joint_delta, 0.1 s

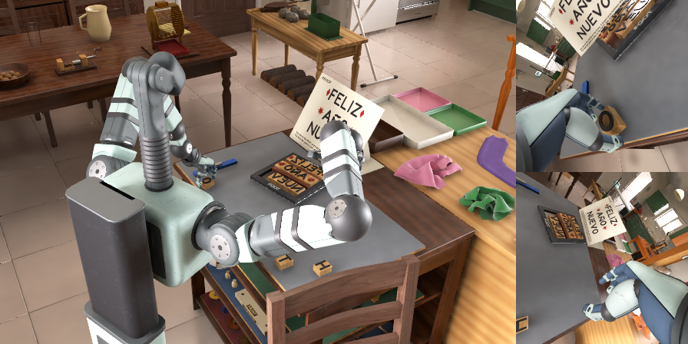R joints 170 62 43 117 68 -20 -51, 436 -296 277, 0 0 -100, 97 26 0, 28, tips 12 11 104, 12 68 105, 5 37 63, -8 34 56. L joints 140 16 0 127 5 24 -13, 473 245 33, 0 0 -100, -100 -1 0, 37, tips 12 -6 104, 13 -73 105, 5 -37 62, -8 -34 55. Torso joints 652. Base. Camera -661 -837 1108, 66 50 -55, 61 -79 0

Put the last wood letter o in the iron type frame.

R499500500499500500500499t500500500i500500500m500500500r500500499 L500500500499500500500490t500491500i500507500m500500499r500499499 B500500500
